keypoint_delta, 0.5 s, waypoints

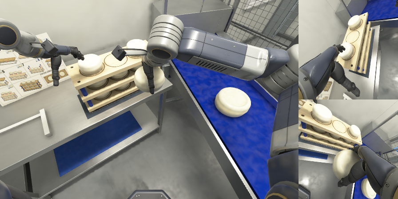R -1 368 386, 1 100 -4, -18 4 98, 96, tips 16 -13 122, 22 112 121, 4 108 125, -12 103 123, -28 102 104. L -302 367 428, 0 100 0, -29 0 -96, 96, tips 16 30 112, 21 -123 112, 4 -124 113, -12 -125 110, -29 -120 90. Base. Head 0 52. Camera 704, 0 78 62, 100 0 0

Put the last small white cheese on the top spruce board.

R500499501500500504501499495t496518502i498469507m501486501r502493501l500500500 L501500501499500499499500499t500500500i500500500m500500500r500500500l500500500 B626438626 E501500
